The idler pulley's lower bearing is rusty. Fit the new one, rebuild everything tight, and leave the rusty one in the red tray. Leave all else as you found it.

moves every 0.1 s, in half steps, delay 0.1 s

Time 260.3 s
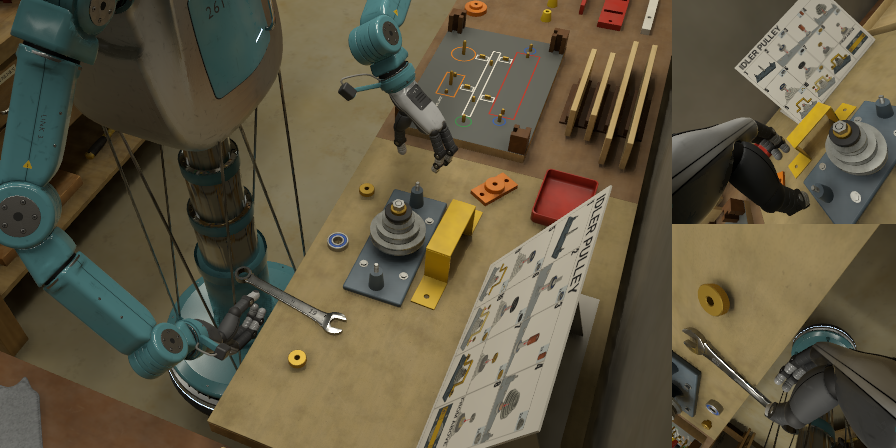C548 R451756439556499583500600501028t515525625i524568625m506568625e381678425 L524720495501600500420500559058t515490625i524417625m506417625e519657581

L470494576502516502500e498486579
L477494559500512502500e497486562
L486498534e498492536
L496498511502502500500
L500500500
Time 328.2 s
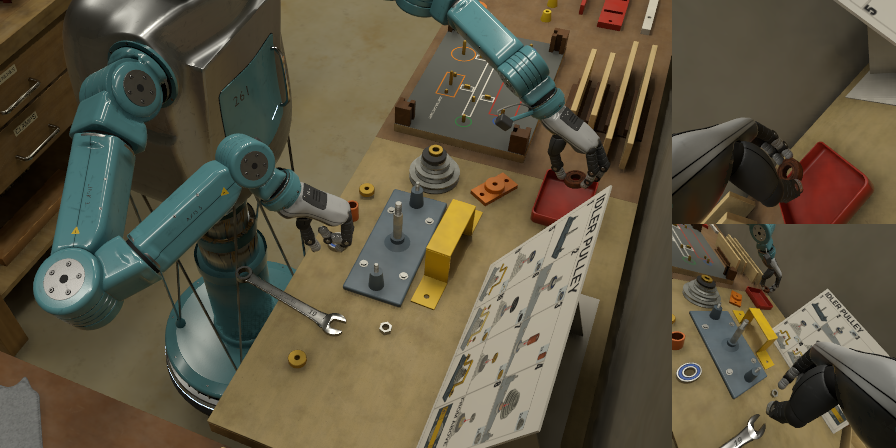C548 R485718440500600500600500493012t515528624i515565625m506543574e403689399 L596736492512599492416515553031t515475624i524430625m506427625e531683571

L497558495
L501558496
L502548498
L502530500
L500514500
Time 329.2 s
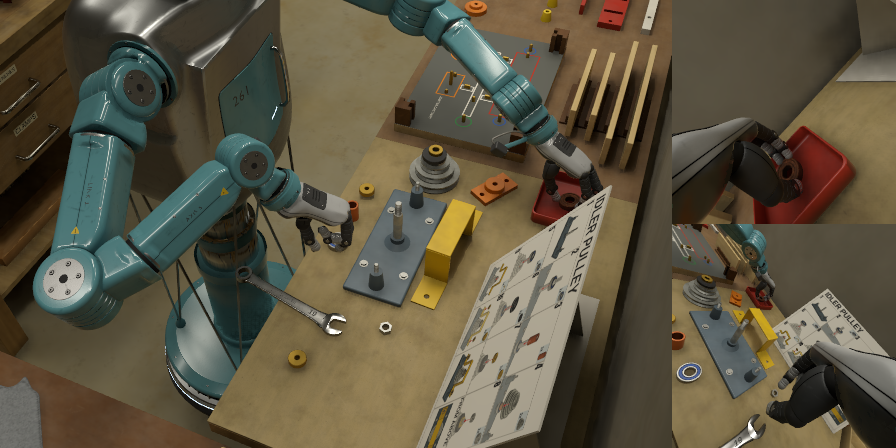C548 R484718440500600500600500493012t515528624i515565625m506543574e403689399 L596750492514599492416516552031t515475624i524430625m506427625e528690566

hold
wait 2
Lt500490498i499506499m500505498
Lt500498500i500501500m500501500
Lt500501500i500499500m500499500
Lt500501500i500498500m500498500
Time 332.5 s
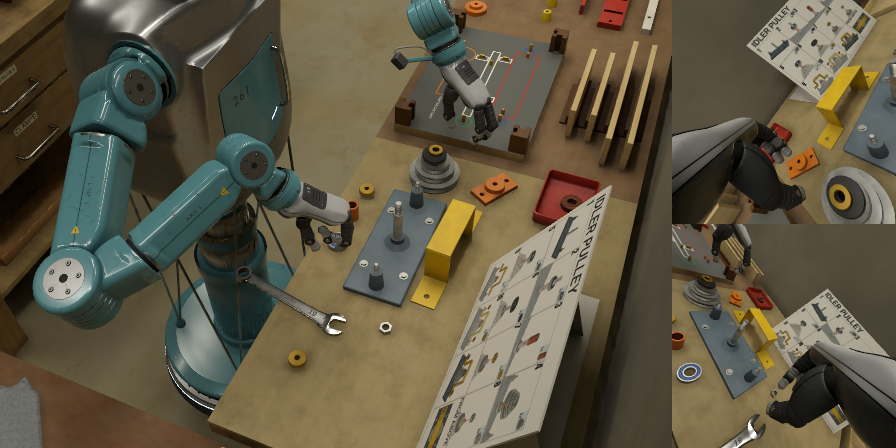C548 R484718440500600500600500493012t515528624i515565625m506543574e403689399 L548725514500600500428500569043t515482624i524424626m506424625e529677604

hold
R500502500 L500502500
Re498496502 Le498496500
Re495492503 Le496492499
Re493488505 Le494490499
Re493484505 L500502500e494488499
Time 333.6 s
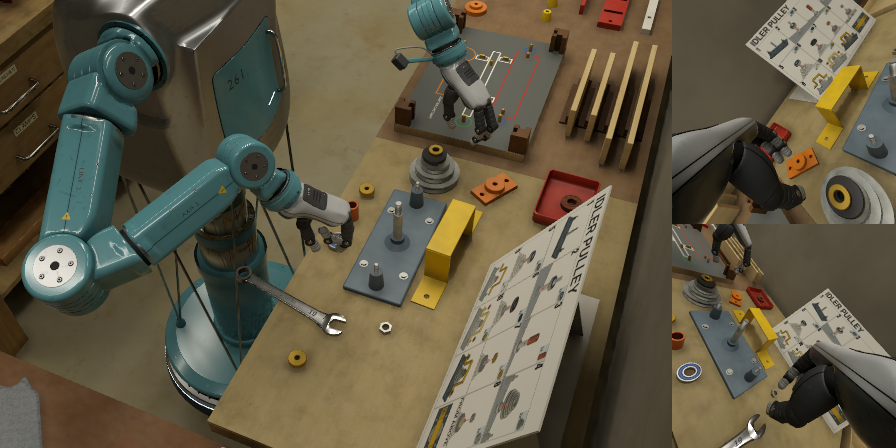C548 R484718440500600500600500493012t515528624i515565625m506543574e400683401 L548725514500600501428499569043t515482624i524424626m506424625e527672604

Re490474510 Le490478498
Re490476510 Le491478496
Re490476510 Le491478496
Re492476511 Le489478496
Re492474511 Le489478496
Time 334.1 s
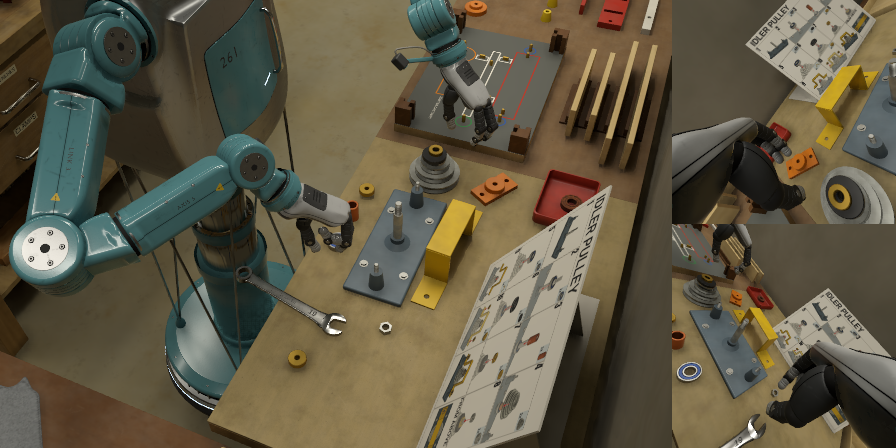C548 R484718440500600500600500493012t515528624i515565625m506543574e397677404 L548725514500600501428499569043t515482624i524424626m506424625e524666603

Re492474511 Le489476494
Re494474511 Le491476494
Re494476511 Le491478494
R500498500e494476511 L500500500e491478494
Re494476511 Le491478494
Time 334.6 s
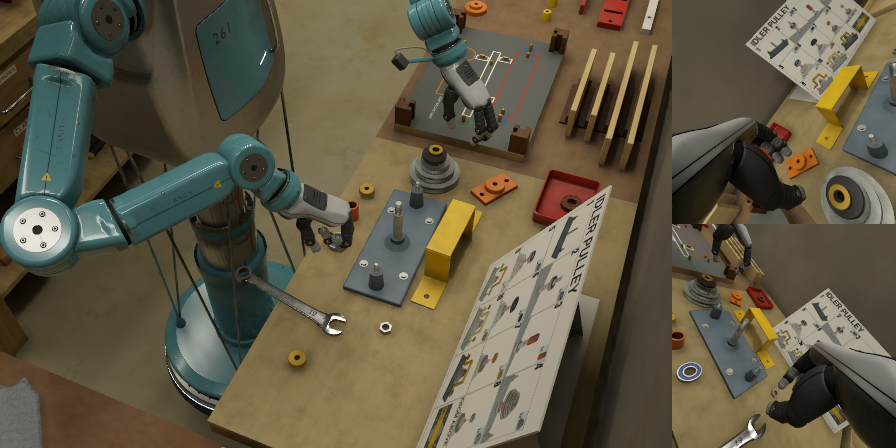C548 R485718440500600500600500493012t515528624i515565625m506543574e396670406 L548725514500600501428499569043t515482624i524424626m506424625e522660601

Re496476511 Le491478494
Re496480509 Le493482495
Re499486506 L500498500e494488497
Le496492499
R500498500
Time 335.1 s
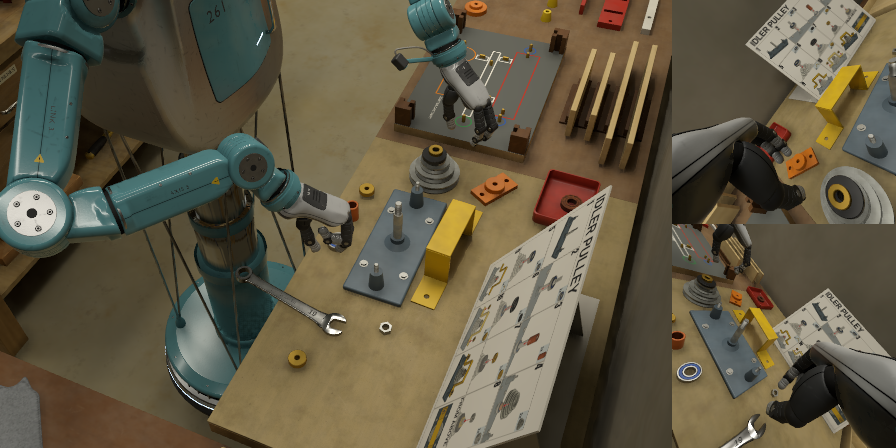C548 R484718440500600500600500493012t515528624i515565625m506543574e395665409 L548725514500600501428499569043t515482624i524424626m506424625e519655600

hold
hold
hold
L482502489t501503500i500497500m501497500
L462506475t501505500i500494500m501494500
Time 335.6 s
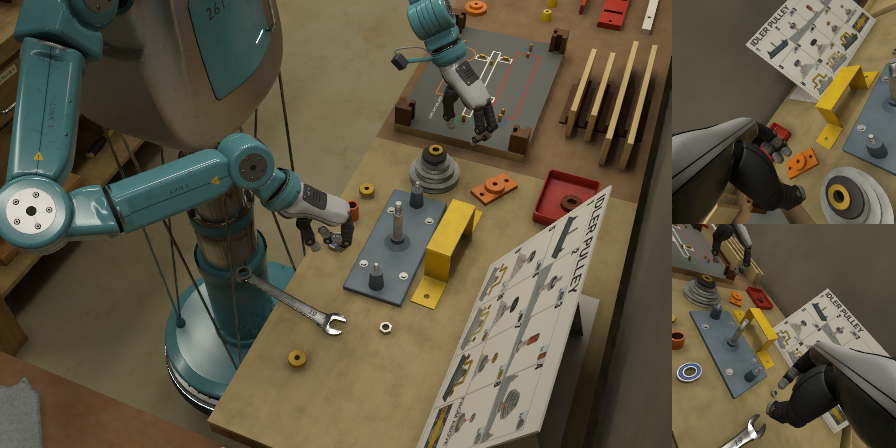C548 R485718440500600500600500493012t515528624i515565625m506543574e394664409 L548725514500600501428499569043t515483624i524424626m506424625e519654599

L440510461m500495500
L425512452t500503500
L418512449
L417510444e489528447
L417510442e486526443
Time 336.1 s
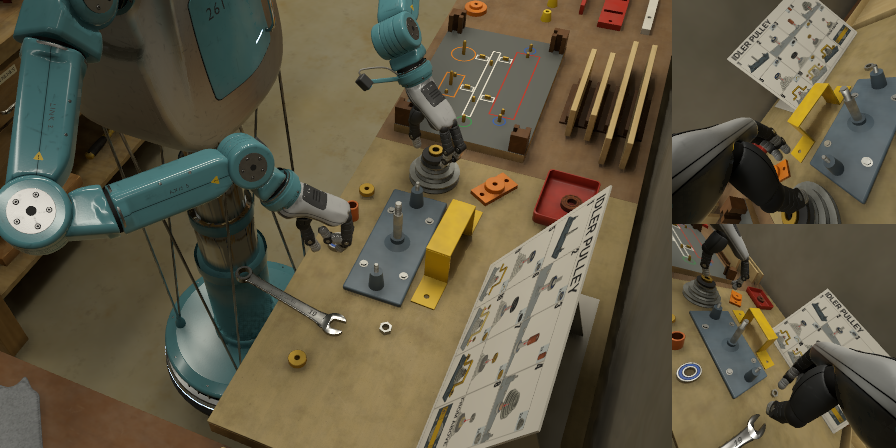C548 R485718440500600500600500493012t515528624i515565625m506543574e394664409 L530728502500600501428499569054t515487624i524418626m506419625e517661592

L417514442e480530440
L417514444e476534439
L419512445e473532436
L419510445e469528435
L417514444e463528436
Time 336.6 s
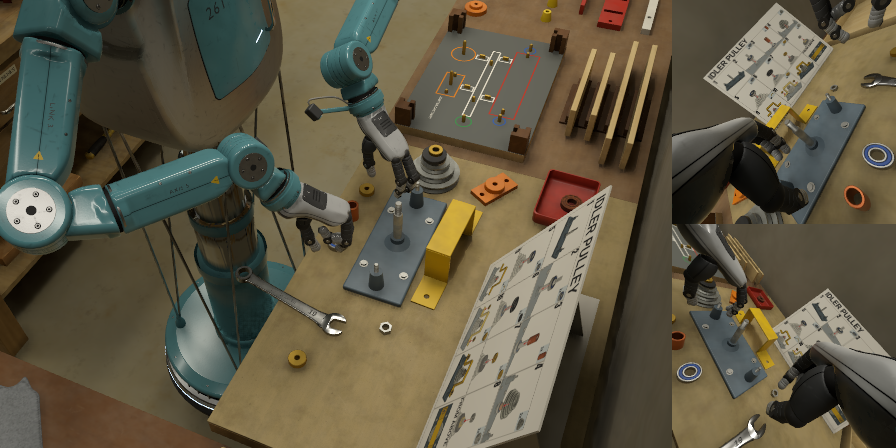C548 R485718440500600500600500493012t515528624i515565625m506543574e394664409 L508731487500600501428499569054t515488624i524418626m506419625e512669575

L420522449498502500500e458528440
L425526454e457528445
L440524463e461522454
L456520472
L479510484
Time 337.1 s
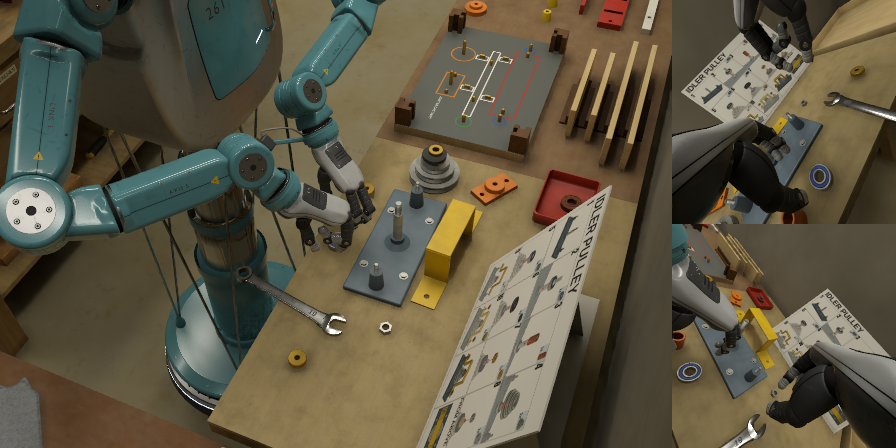C548 R484718440500600500600500493012t515528624i515565625m506543574e394664409 L489737475500600500428500569054t515488624i524418626m506419625e501676560

L493504495
hold
hold
hold
L498520498
L497540495
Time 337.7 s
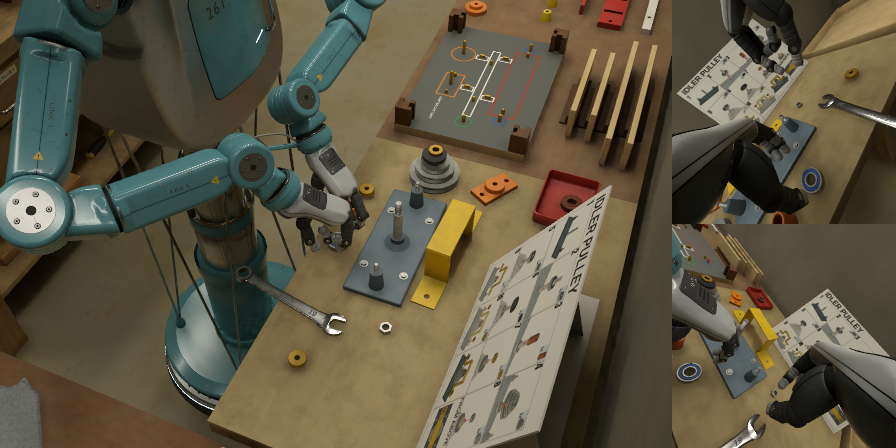C548 R485718440500600500600500493012t515528624i515565625m506543574e394664409 L487738473500600500428500570054t515488624i524418626m506419625e499677557

L497554495500498500500
L499558496
L498550498500500500500e481510491
L498534498
L500518500
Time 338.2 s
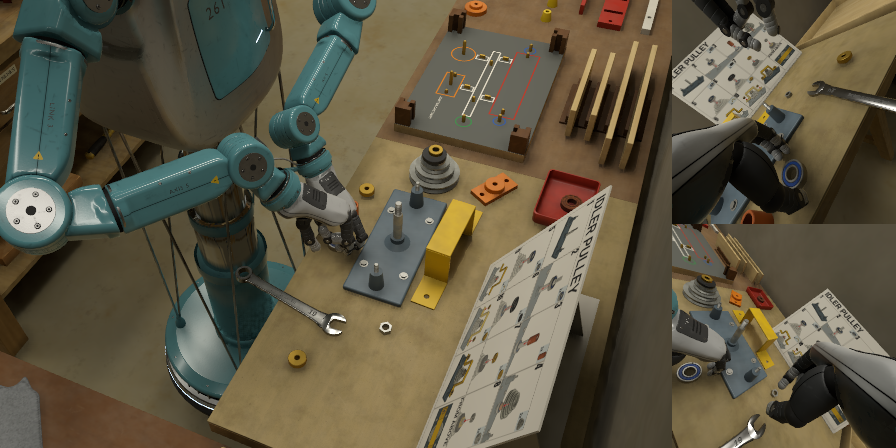C548 R484718440500600500600500493012t515528624i515565625m506543574e394664409 L487751472500600500428500569054t515488624i524418626m506419625e493681556

hold
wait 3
Lt500494500i500505500m500505500
hold
Li500505500m500505500
Lt500496500i500506500m500505500
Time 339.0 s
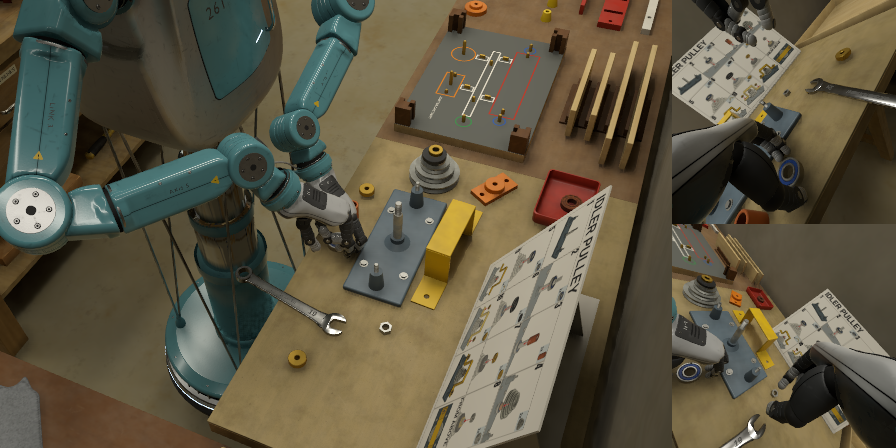C548 R485718440500600500600500493012t515528624i515565625m506543574e394664409 L487753472500600500428500569047t515484624i524421626m506422625e493682555

Lt500496500i500506500m500505500
Li500506500m500505500
Lt500496500i500506500m500505500
Lt500496500i500506500m500505500
L500502500t500501500i500507500m500499500
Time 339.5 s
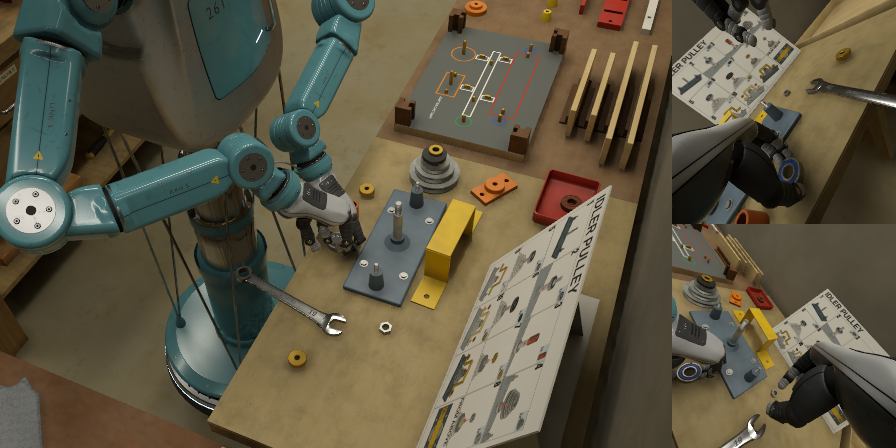C548 R485718440500600500600500493012t515528624i515565625m506543574e394664409 L487753472500600500428500569036t515480625i524429626m506429625e493682555

Lt500496499i500503499m500502499
Lt500488498i499506498m500505498
Lt501480495i498508497m500509497
Lt502479495i498510497m500509497
Lt502479495m500509497
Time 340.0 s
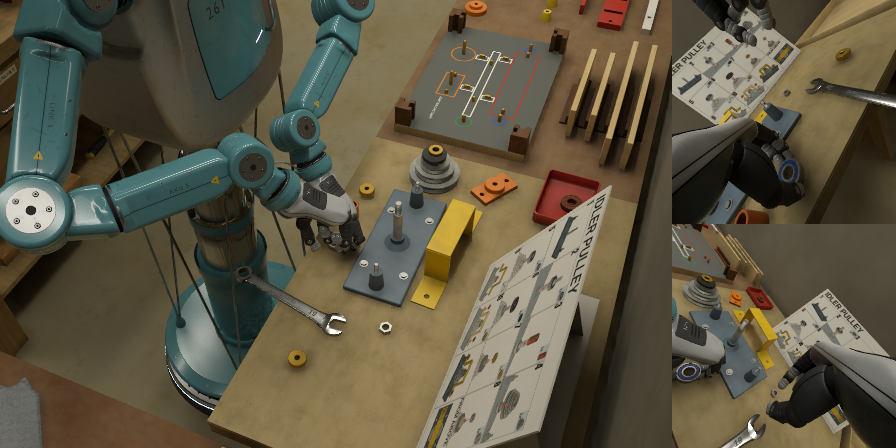C548 R484718440500600500600500493012t515528624i515565625m506543574e394664409 L487753472500600500428500569032t515479624i524432625m506430625e493682555

Lt502482496i499509498
Lt502480495i499510498
L502492498
L503476496
L509456496t501486497i499507498m500507498
L521442498
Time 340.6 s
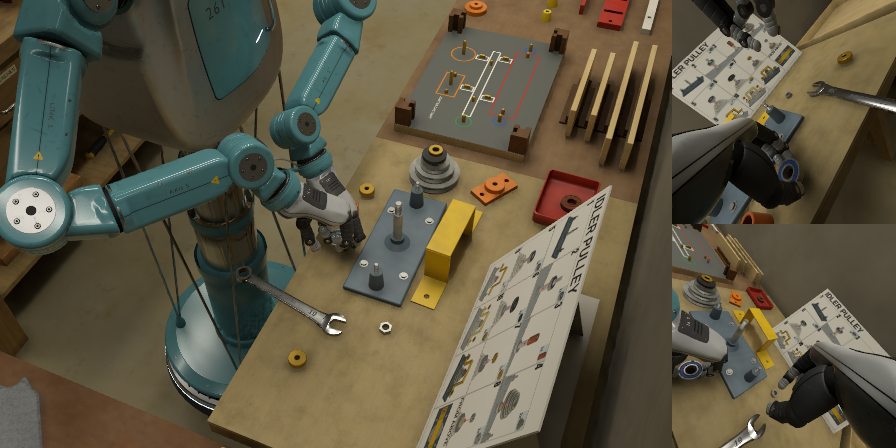C548 R485718440500600500600500493012t515528624i515565625m506543574e394664409 L487750472500600500428500569032t515478624i524432626m506430625e493681555

L535430498t502484497i499508498e540468505
L548420494t502482496i499509498m499509498e546460504
L556414494t502480495i498510497m499510497e546456504
L556412494e544456506
L564426495e539458507
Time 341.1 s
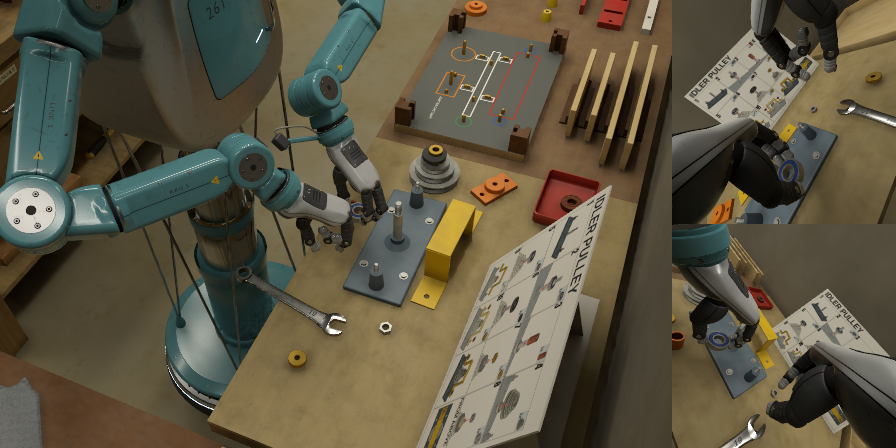C548 R485718439500600500600500493012t515528624i515565625m506543574e394664409 L498729471500600500428500569031t515478624i524432625m506431625e503673557

L572452495
L570478494
L554496495
L533502498
L514502499
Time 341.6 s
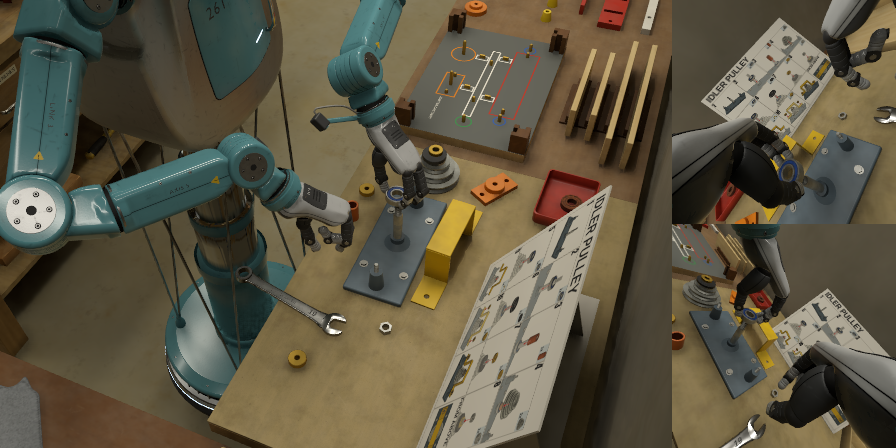C548 R485718440500600500600500493012t515528624i515565625m506543574e394664409 L514721470500600500428499569031t515478624i524432625m506431625e510665559

hold
hold
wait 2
L494504501500500498500
L488510500
L490518500500500498500
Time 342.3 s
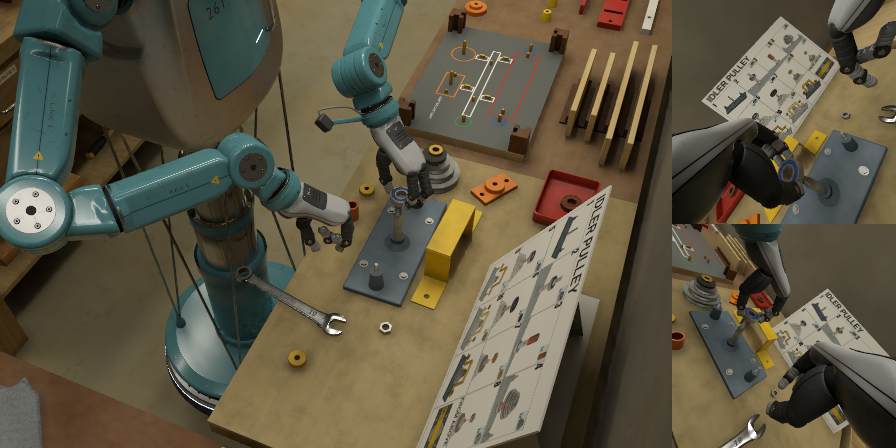C548 R485718440500600500600500493012t515528624i515565625m506543574e394664409 L515721470500600500428500569031t515478624i524432625m506431625e510665559

L496524501
L496528499
L498532498
L500540498e489510494
L498544500e489510496
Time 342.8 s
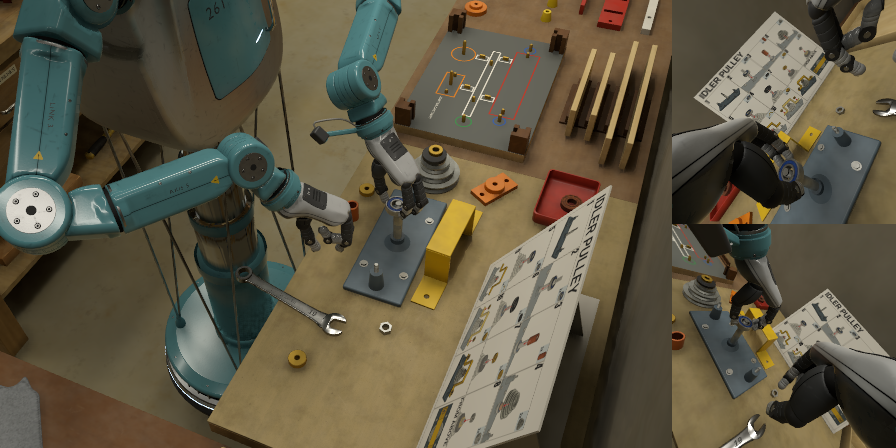C548 R485718440500600500600500493012t515528624i515565625m506543574e394664409 L513728469501600501428500569031t515478624i524432625m506431625e508668558

L498546500
L498550500
L496548501
L496544501
L498534502
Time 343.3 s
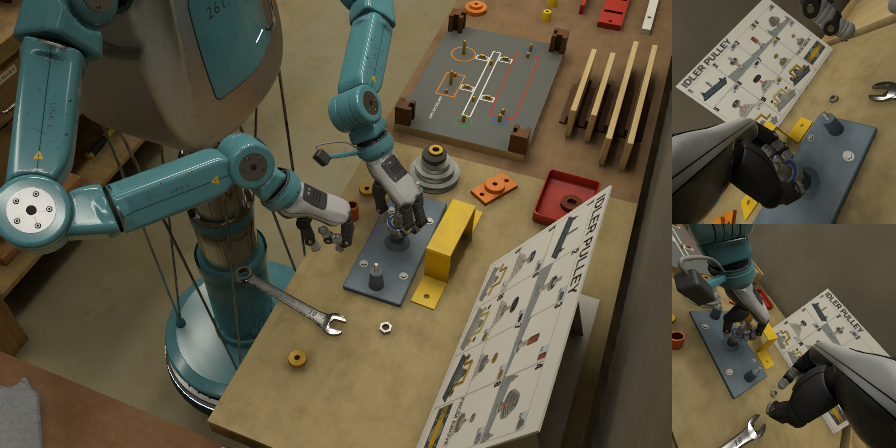C548 R485718440500600500600500493012t515528624i515565625m506543574e394664409 L514740469501600501428501569031t515477624i523433625m506430625e504672557

L498522502
L498510500
L498504500
hold
hold
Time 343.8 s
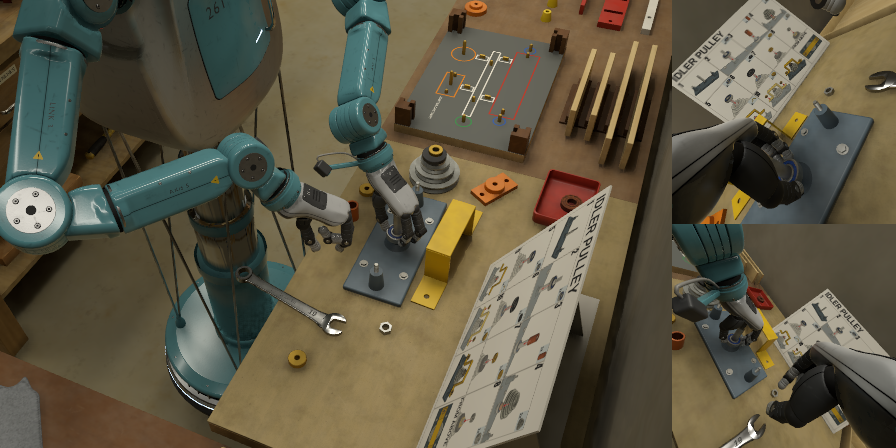C548 R485718440500600500600500493012t515528624i515565625m506543574e394664409 L514745469501600501428501569031t515477624i523433625m506430625e502674556

hold
Lt501490498i500504499m500505498
Lt500501500i500501500m500501500
L498502500i500499500m500499500
Lt500502500i500499500m500499500
Lt500502500i500498500m500498500
Lt500503500i500497500m500498500
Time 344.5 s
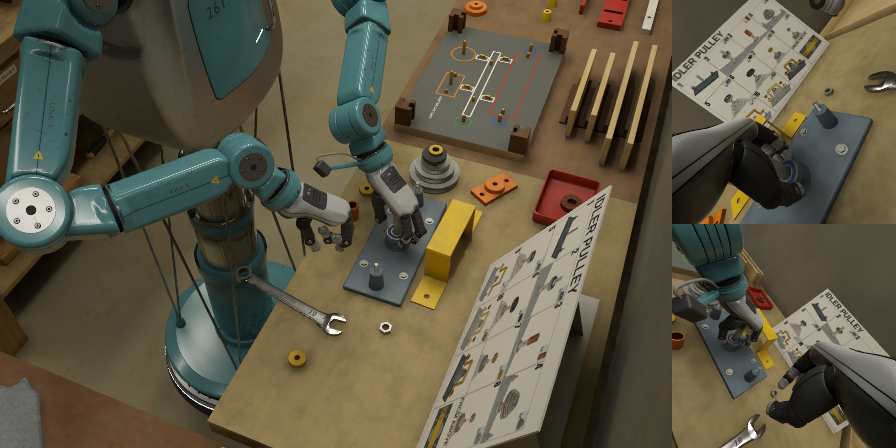C548 R485718440500600500600500493012t515528624i515565625m506543574e394664409 L513746469501600500428501569035t515479624i524431625m506428626e501674556

Lt500506500i500492500m500493500
Lt500504500i500492500m501494500
Lm501497500
hold
L500488500
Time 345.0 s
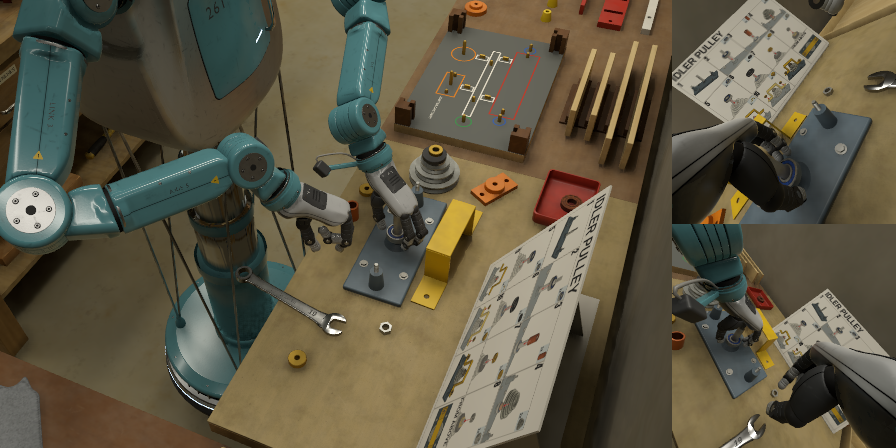C548 R484718440500600500600500493012t515528624i515565625m506543574e394664409 L513746469501600500428501569047t515484624i524422625m506421626e501674556

L500466500
L500446500e525478507
L500436500
L502430500
L500430502
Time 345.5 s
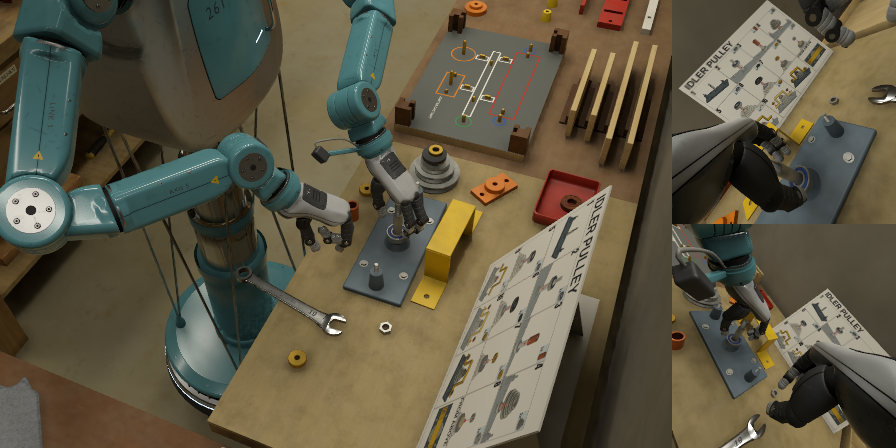C548 R485718440500600500600500493012t515528624i515565625m506543574e394664409 L513736469501600500428501569048t515484624i524422625m507422626e506671557

L492436511
L475444526e521482518
L458466541
L439500554
L433536557502500502500
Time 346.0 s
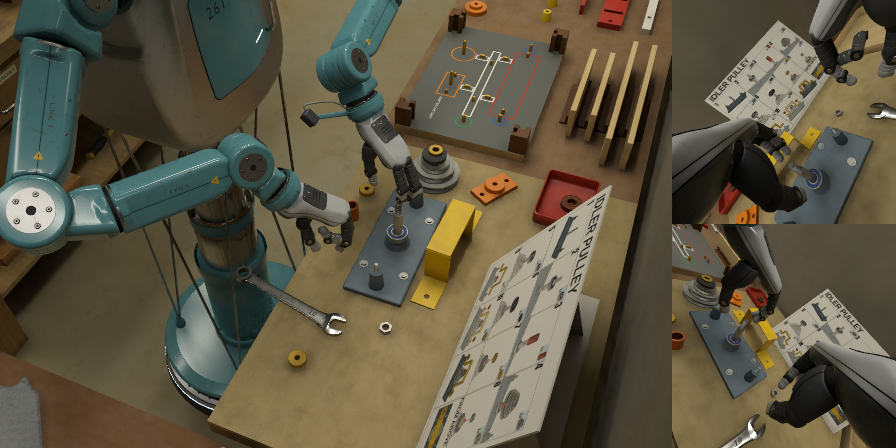C548 R485718439500600500600500493012t515528624i515565625m506543574e394664409 L508720474501600500428501569048t515484624i524422625m507422626e511666562

L440560552
L451566544502500502500e481532529
L465556534
L480534521
L490516508
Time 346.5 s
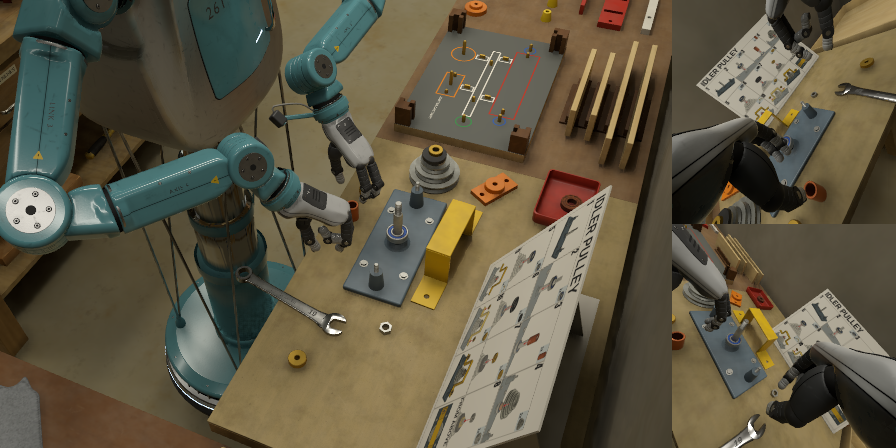C548 R484718440500600500600500493012t515528624i515565625m506543574e394664409 L494733487500600501428500569048t515484624i524422625m507422626e506675571

hold
L500500500
hold
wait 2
L503518505t500498500m500501499
L505536507498500502500t501493500i500503500m500504499
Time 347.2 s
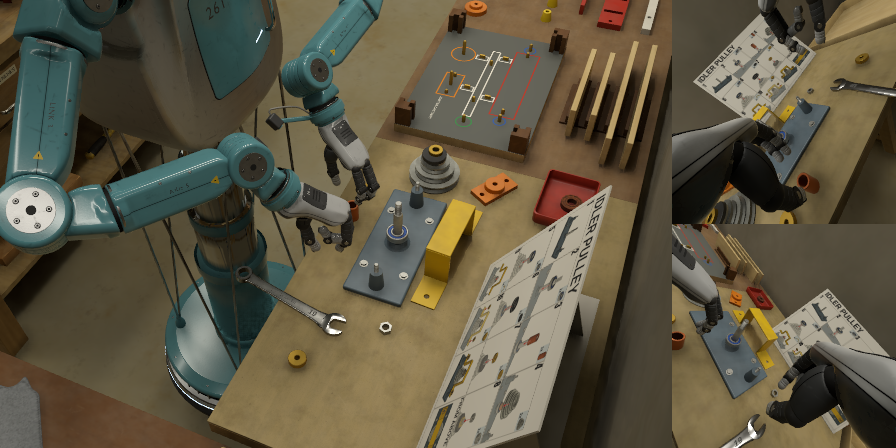C548 R485718440500600500600500493012t515528624i515565625m506543574e394664409 L493735488500600501428499569048t515484624i524422625m507422626e506676572

L505550507t500497500i500502500m500503500
L501552504t500496500i500502500m500502500
L500544500t501490498i499506499m500505499e489510496
L502532498t500498500i500502500m500501500
L502518498t500504500
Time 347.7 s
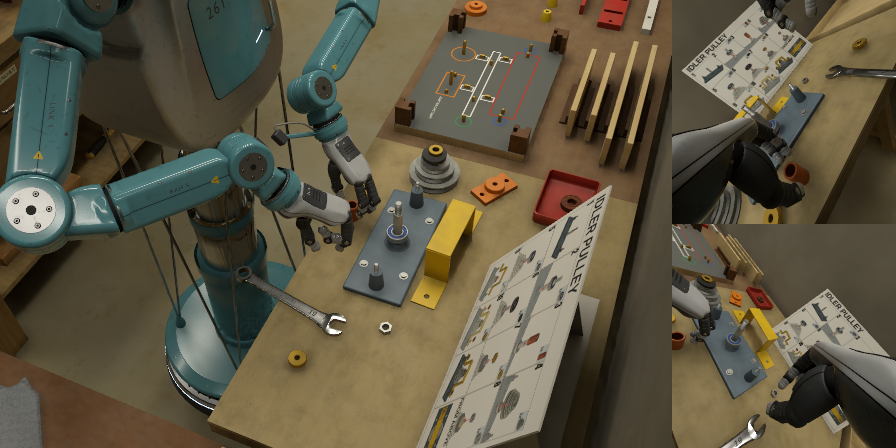C548 R484718440500600500600500493012t515528624i515565625m506543574e394664409 L494747489499600500428499569037t515477624i524425625m506426625e502679573

L500508502m500498501
hold
hold
hold
Lt500495501i500505500m500505500
hold
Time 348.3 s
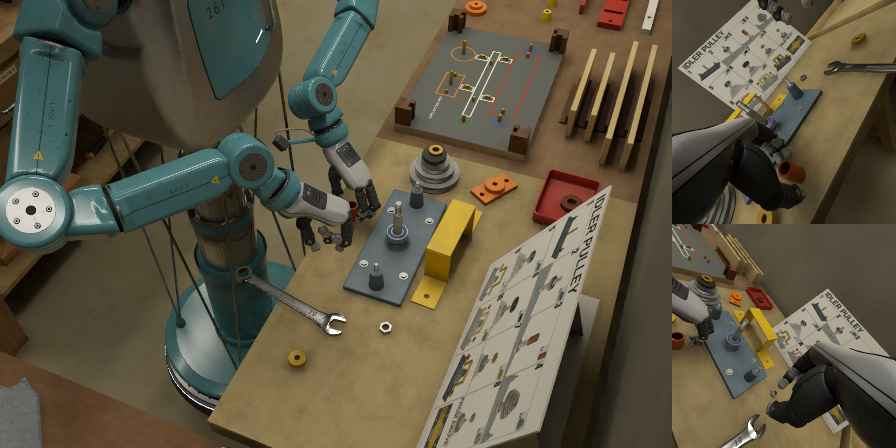C548 R485718440500600500600500493012t515528624i515565625m506543574e394664409 L494749489499600500428500569040t515481624i524426625m507426625e502680573

Li500505500m500506500
Lt500495500i500505500m500506500
Lt500494500i500505500m500506500
Lt500494500i500505500m500506500
Lt500494500i500505500m500506500
